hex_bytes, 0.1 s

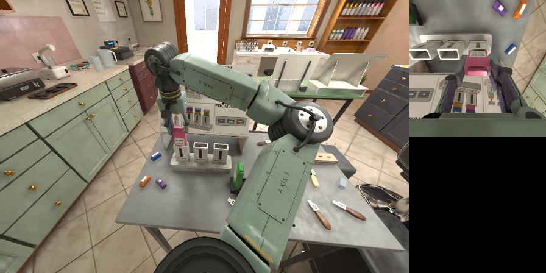R -101 321 425, 2 99 14, -100 1 10, 49. Base. Camera 538, 0 65 76, 100 0 0

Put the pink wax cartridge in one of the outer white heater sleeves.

81A8018A5800800800AB1800800800
